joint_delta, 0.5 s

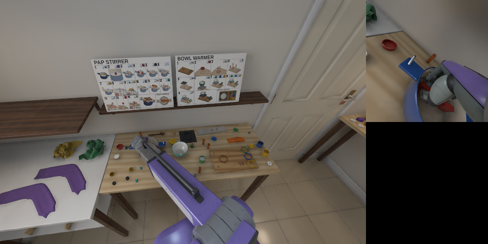R joints -15 75 107 -24 -43 43, 711 144 53, 1 2 -100, 97 -24 0, 10, tips 16 35 121, 24 60 122, 6 60 122, -8 29 65, -17 31 56. Torso joints 708. Base. Camera 31 137 892, 66 -31 -69, -43 -90 0

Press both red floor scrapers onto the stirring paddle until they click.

R489500507469480512490t501511496i499494499m500495498r500500498l500500501 B500500500
